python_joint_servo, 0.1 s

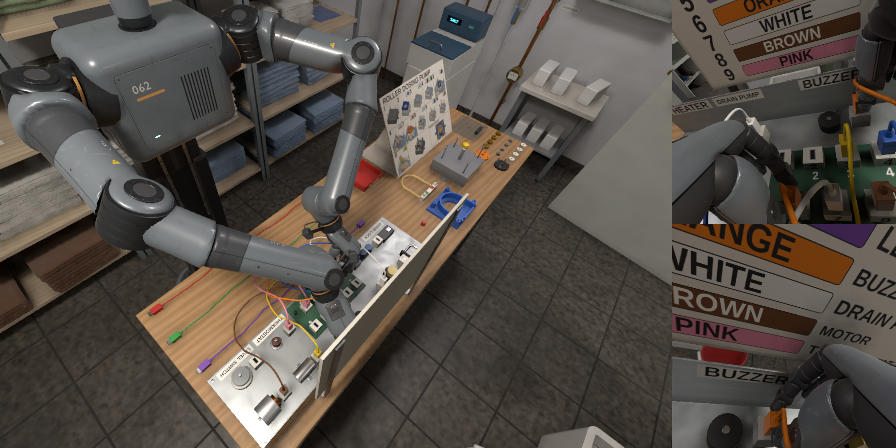R joints 83 22 -106 56 -119 45 -75, 670 0 60, 7 23 -97, 90 -43 -4, 0, tips 12 34 123, 24 57 124, 6 45 63, -14 43 57. L joints 78 50 -105 98 -141 50 -55, 546 104 53, 5 -28 -96, -90 -43 8, 0, tips 11 -34 123, 24 -56 124, 6 -45 63, -14 -42 56. Torso joints 798. Base. Camera 791 -278 858, -36 49 -79, 75 66 8
right.servo_j([1.441, 0.382, -1.842, 0.980, -2.077, 0.778, -1.303])
right.gripper.move(0.000)
right.move_thumb(0.012, 0.034, 0.123)
right.move_index(0.024, 0.057, 0.124)
right.move_middle(0.006, 0.045, 0.063)
right.move_ring(-0.014, 0.043, 0.057)
left.servo_j([1.367, 0.874, -1.833, 1.710, -2.455, 0.869, -0.961])
left.gripper.move(0.000)
left.move_thumb(0.011, -0.034, 0.123)
left.move_index(0.024, -0.056, 0.124)
left.move_middle(0.006, -0.045, 0.063)
left.move_ring(-0.014, -0.042, 0.056)
torso.move(0.798)
base.move(0.000, 0.000, 0.000)

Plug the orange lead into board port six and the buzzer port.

right.servo_j([1.445, 0.388, -1.847, 0.997, -2.084, 0.785, -1.291])
right.move_thumb(0.019, 0.059, 0.113)
right.move_index(0.022, 0.035, 0.113)
right.move_middle(0.006, 0.045, 0.064)
right.move_ring(-0.013, 0.043, 0.057)
left.servo_j([1.369, 0.876, -1.834, 1.715, -2.460, 0.874, -0.960])
left.move_thumb(0.015, -0.049, 0.119)
left.move_index(0.023, -0.044, 0.119)
left.move_ring(-0.013, -0.043, 0.056)
